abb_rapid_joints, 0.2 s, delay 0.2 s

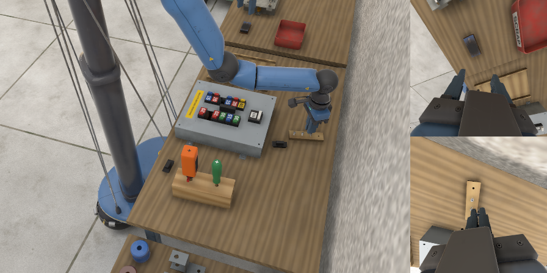R joints 26 19 71 0 -89 -16, 503 -423 75, 1 0 -100, -17 -99 0, 8. L joints 0 20 86 0 -106 17, 554 217 166, 0 0 -100, 29 -96 0, 60. Torso joints 845. Base. Camera -172 -1092 1102, 24 58 -78, 93 -38 0
T_ROB_R: MoveAbsJ [26.2,18.8,70.9,0.1,-89.2,-16.4], vmax, fine, tool0;
T_ROB_R: g_MoveTo 7.7;
T_ROB_L: MoveAbsJ [0.1,19.8,85.8,0.0,-105.5,16.7], vmax, fine, tool0;
T_ROB_L: g_MoveTo 60.1;
Set_torso [845.0];
Set_base [0.0,0.0,0.0];

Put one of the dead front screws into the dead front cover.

T_ROB_R: MoveAbsJ [31.7,4.1,95.6,0.1,-99.5,-21.9], vmax, fine, tool0;
T_ROB_R: g_MoveTo 0.0;
Set_base [-0.1,0.0,0.0];
